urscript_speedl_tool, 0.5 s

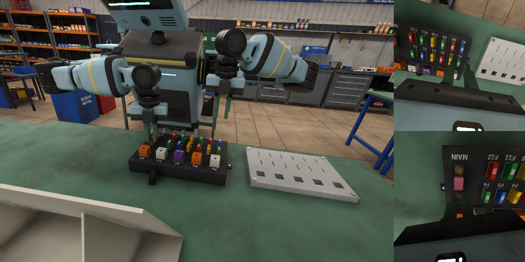R -140 297 533, 0 100 0, 100 0 9, 12. L 91 200 538, 0 100 0, 99 0 -17, 21. Base. Camera 371, 2 44 90, 100 -6 0

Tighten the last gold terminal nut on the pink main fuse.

speedl(in_tool([0.002, -0.007, -0.002, 0.00, 0.00, 1.12]), a=5) # right
rq_move(233) # right
speedl(in_tool([0.000, 0.000, 0.000, 0.00, 0.00, 0.00]), a=5) # left
rq_move(208) # left
set_base([0.000, 0.000, 0.000])
